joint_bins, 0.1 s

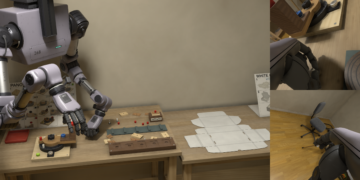R joints 19 17 123 -164 104 -171, 488 -203 1243, 0 0 -100, 100 0 0, 96, tips 15 -12 123, 26 105 124, 5 106 125, -16 106 122, -40 102 103. L joints -38 10 102 49 -69 -105, 88 223 847, 0 0 -100, 2 100 0, 0, tips 16 -38 109, 21 -54 110, 5 -44 74, -11 -40 66, -27 -37 59. Torso joints 783. Base. Camera 1451 -933 1879, -61 69 -38, 76 65 -2

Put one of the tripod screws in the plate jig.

128 128 128 128 128 128 255 128 128 128 128 128 128 128 128 128 128 128 128 128 128 128 128 128 128 128 128 128 0 129 126 127 128 129 127 128 128 126 128 128 126 128 128 127 128 128 128 128
